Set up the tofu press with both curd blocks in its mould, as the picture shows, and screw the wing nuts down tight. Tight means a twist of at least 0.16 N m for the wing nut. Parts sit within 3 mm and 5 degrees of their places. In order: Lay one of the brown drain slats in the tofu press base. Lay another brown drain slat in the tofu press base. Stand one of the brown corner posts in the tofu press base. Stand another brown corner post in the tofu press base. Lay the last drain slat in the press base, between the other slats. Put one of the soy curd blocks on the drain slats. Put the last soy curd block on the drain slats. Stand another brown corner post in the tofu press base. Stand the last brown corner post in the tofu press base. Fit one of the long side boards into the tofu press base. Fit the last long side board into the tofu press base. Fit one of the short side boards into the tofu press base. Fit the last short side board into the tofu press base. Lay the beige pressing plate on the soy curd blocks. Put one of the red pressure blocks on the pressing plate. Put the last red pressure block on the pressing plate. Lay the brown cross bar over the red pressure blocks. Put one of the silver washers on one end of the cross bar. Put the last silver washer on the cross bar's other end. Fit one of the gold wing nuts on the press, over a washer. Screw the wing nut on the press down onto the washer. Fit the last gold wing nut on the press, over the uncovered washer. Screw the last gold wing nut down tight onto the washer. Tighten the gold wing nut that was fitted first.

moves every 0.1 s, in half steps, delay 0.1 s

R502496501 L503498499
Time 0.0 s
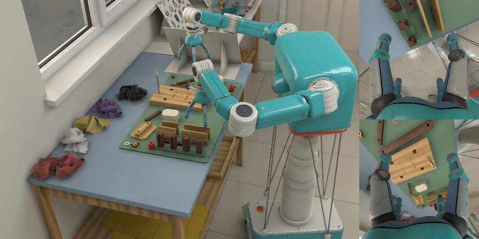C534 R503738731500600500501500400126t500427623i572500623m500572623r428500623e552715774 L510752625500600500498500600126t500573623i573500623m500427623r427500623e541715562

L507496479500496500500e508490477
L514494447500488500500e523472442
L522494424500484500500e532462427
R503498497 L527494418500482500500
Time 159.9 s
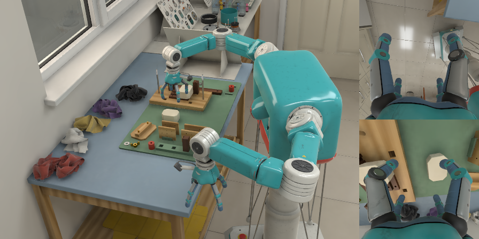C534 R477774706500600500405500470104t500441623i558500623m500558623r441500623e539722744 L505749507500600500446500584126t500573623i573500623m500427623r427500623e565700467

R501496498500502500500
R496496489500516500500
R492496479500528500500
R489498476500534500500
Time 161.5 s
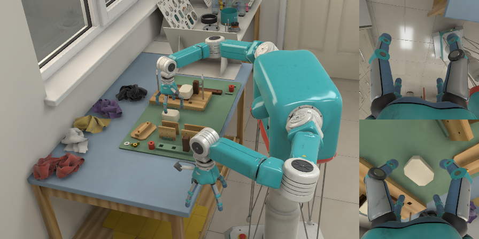C534 R471781693500600501405500530104t500441623i558500623m500558623r441500623e530729736 L505749507500600500446500584126t500573623i573500623m500427623r427500623e565700466

R501512503
R502510501
R503508499
R501506498
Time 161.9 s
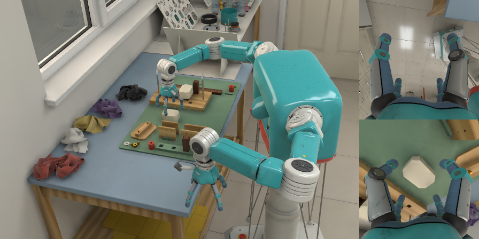C534 R471784693500600501404500530104t500441623i558500623m500558623r441500623e530730735 L505749507500600500446500584126t500573623i573500623m500427623r427500623e565700466

R501504498
R500502500
R502500501
R502498501
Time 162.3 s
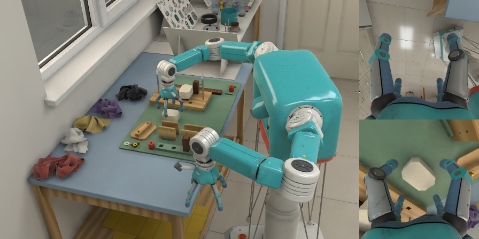C534 R471786693500600501404500530104t500441623i558500623m500558623r441500623e530731735 L505749507500600500446500584126t500573623i573500623m500427623r427500623e565700466

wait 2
Rr499500500
Rr494500499
hold
Rr494500499
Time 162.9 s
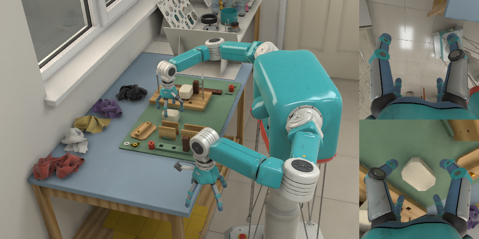C534 R471786693500600501404500530104t500441623i558500623m500558623r437500623e530731735 L505749507500600500446500584126t500573623i573500623m500427623r427500623e565700466

Rr494500498
Rr494500498
Rr494500498
Rr494500498
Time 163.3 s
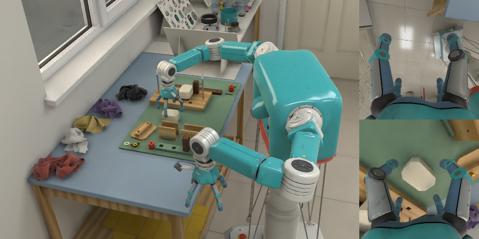C534 R471786693500600501404500530104t500441623i558500623m500558623r431500621e530731735 L505749507500600500446500584126t500573623i573500623m500427623r427500623e565700466

Rr494500498
Rr494500498
Rr494500497
Rr494500497
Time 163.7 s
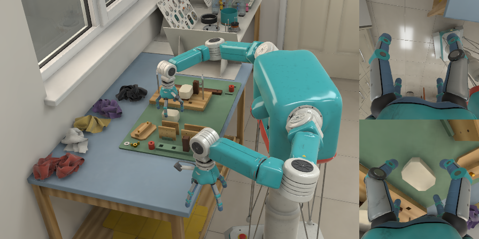C534 R471786693500600501404500530104t500441623i558500623m500558623r424500619e530731735 L505749507500600500446500584126t500573623i573500623m500427623r427500623e565700466

Rr494500497
R502502501r494500497
R502506501r495500497
R502508501r496500498
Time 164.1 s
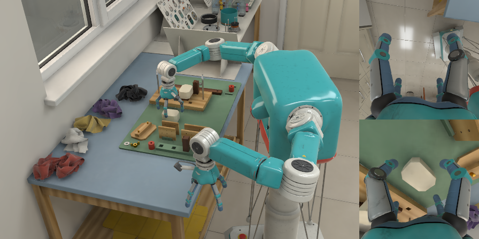C534 R471787693500600501405500530104t500441623i558500623m500558623r418500615e530731735 L505749507500600500446500584126t500573623i573500623m500427623r427500623e565700466

R503508499
R501506498r498500499
R501506498r498500499
R501506498
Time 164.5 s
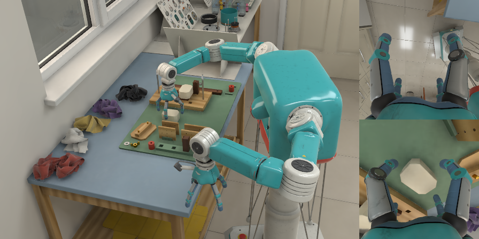C534 R471789693500600501405500530104t500441623i558500623m500558623r415500614e530732735 L505749507500600500446500584126t500573623i573500623m500427623r427500623e565700466

R502506501
R502506501r498500499
R502508501
R500508500
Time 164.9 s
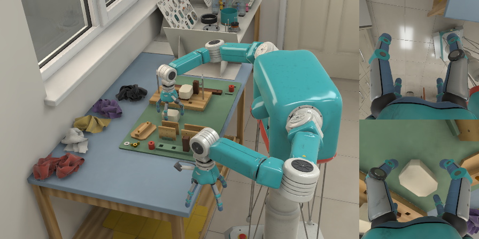C534 R471792693500600501405500530104t500441623i558500623m500558623r414500613e530733735 L505749507500600500446500584126t500573623i573500623m500427623r427500623e565700466

R500506500r498500499
hold
R502498501
Rr498500499
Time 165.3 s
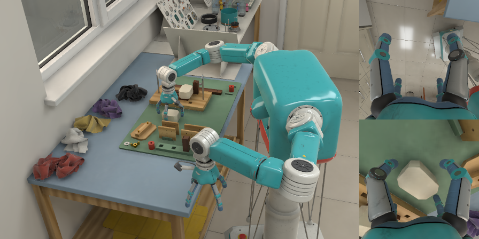C534 R471793693500600501404500530104t500441623i558500623m500558623r411500612e530734734 L505749507500600500446500584126t500573623i573500623m500427623r427500623e565700466

hold
Rr498500499
Rr498500499
hold
Rr498500499
Rt500504500m500495500
Rt500509502m500494501r498500499
Rt500509501m500494501r498500499
Rt500509501m500494500r498500499
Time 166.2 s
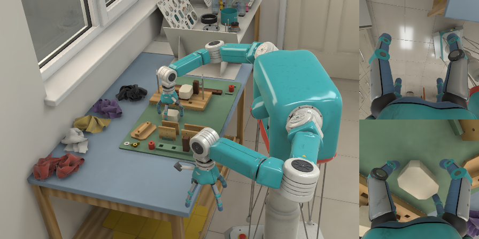C534 R471793693500600501404500530092t500448624i558500623m500553624r407500610e530734734 L505749507500600500446500584126t500573623i573500623m500427623r427500623e565700466

Rt500509500m500494500r498500498
Rt500509500m500494500r498500498
Rt500509500m500494500
Rt500509500m500494500r498500499
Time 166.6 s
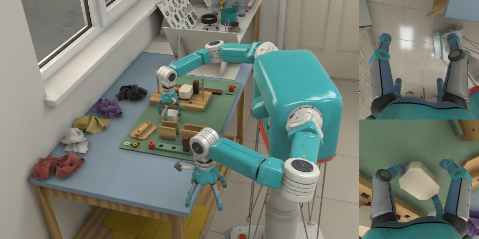C534 R471793693500600501404500530077t500457624i558500623m500548624r407500610e530734734 L505749507500600500446500584126t500573623i573500623m500427623r427500623e565700466

Rt500509500m500494500
Rt500509499
Rt500509499r498500498
Rr497500498
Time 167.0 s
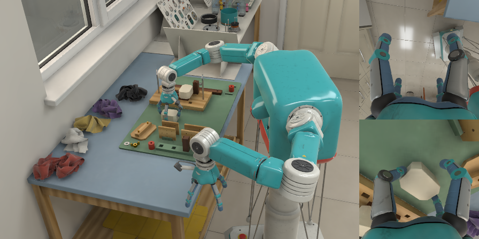C534 R471793693500600501404500530076t500460625i558500623m500549624r405500609e530734734 L505749507500600500446500584126t500573623i573500623m500427623r427500623e565700466

Rt500510499
Rt500516497
Rm500492500r499500499
Rm500489500r498500498
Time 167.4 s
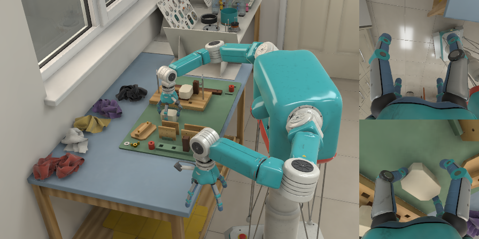C534 R471793693500600501404500530075t500464625i558500623m500553624r401500606e530734734 L505749507500600500446500584126t500573623i573500623m500427623r427500623e565700466

Rt500510498m500485500r497500497
hold
R502494501t500509498
R502490501
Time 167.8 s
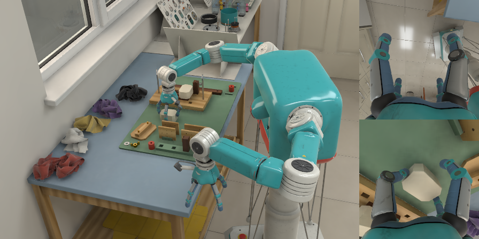C534 R471793693500600501404500530075t500465624i558500623m500553624r399500604e530734734 L505749507500600500446500584126t500573623i573500623m500427623r427500623e565700466

R502486501
R503484499
R503484499
R500484500
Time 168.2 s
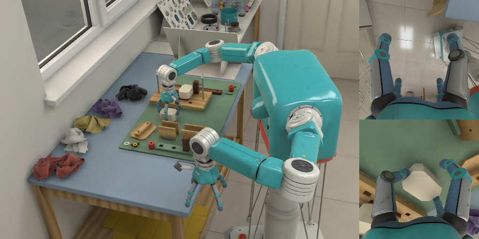C534 R471791693500600501405500530075t500465624i558500623m500553624r399500603e530733735 L505749507500600500446500584126t500573623i573500623m500427623r427500623e565700466

R500488500
hold
R502494501
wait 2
R501490498
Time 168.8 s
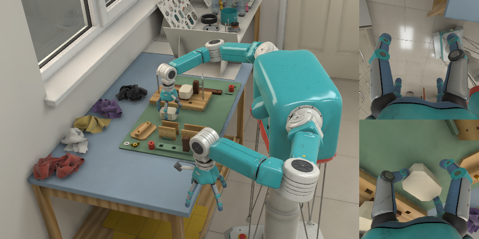C534 R471790693500600501404500530075t500465624i558500623m500553624r399500603e530732735 L505749507500600500446500584126t500573623i573500623m500427623r427500623e565700466

R501484498
R503474499
R503468499
R502464501
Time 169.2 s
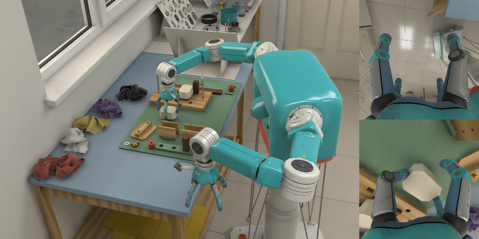C534 R471786693500600501404500530075t500465624i558500623m500553624r399500603e530731735 L505749507500600500446500584126t500573623i573500623m500427623r427500623e565700466

R502460501500502500500
R504458502500510500500
R504458500500520500500
R502458501500530500500
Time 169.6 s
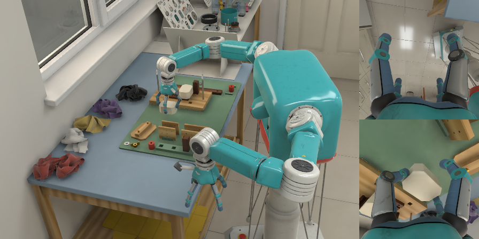C534 R471779693500600501406500535075t500465624i558500623m500553624r399500603e530727736 L505749507500600500446500584126t500573623i573500623m500427623r427500623e565700466

R501460503500534500500e497480503
R502464505500534500500
R502464510500534500500
R503468519500534500500
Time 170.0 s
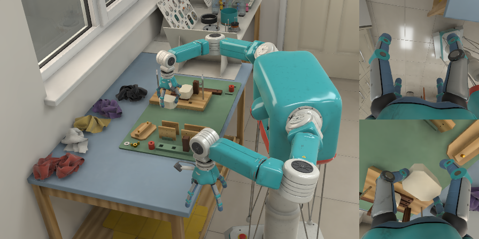C534 R471772694500600500418500557075t500465624i558500623m500553624r399500603e530724737 L505749507500600500446500584126t500573623i573500623m500427623r427500623e565701467

R502478529500534500500
R503486534500534500500
R505490535500534500500
R507492534500534500500
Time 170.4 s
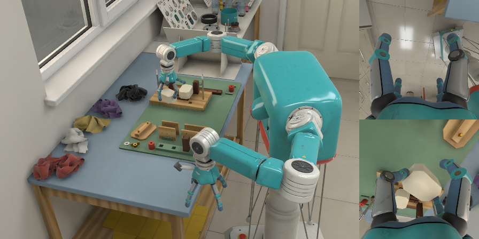C534 R471768700500600500435500576075t500465624i558500623m500553624r399500603e533722739 L505749507500600500446500584126t500573623i573500623m500427623r427500623e565700467

R507494534500534500500
R507494534500534500500
R506496531499534502500
R505496533500534500500
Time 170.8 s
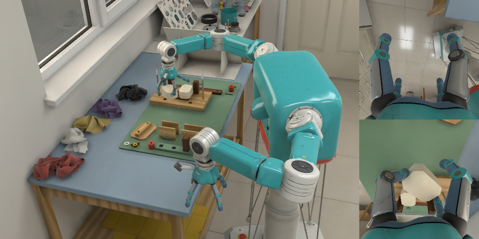C534 R472768708501600500457500590075t500465624i558500623m500553624r399500603e537721743 L505749507500600500446500584126t500573623i573500623m500427623r427500623e565700467

R505496535500534500500
R505496535500534500500
R505496533500534500500
R506494535500534500500
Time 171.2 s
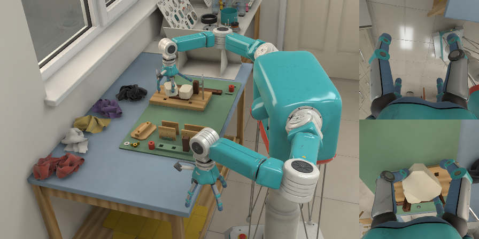C534 R473768715501600500482501598075t500465624i558500623m500553624r399500603e540720745 L505749507500600500446500584126t500573623i573500623m500427623r427500623e565700467

R506494535502534501500
R507496534502534501500
R507496534500534500500
R506496535500536500500e516488509
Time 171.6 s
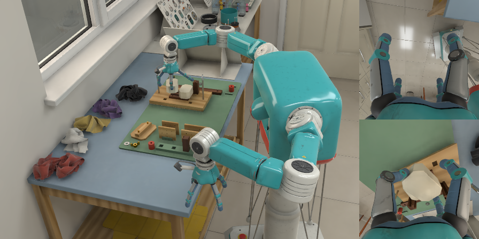C534 R474768723500600500508500600075t500465624i558500623m500553624r399500603e543719747 L505749507500600500446500584126t500573623i573500623m500427623r427500623e565700467

R506496535500534500500
R506494535500528500500
R505496535500520500500
R502496531500510500500
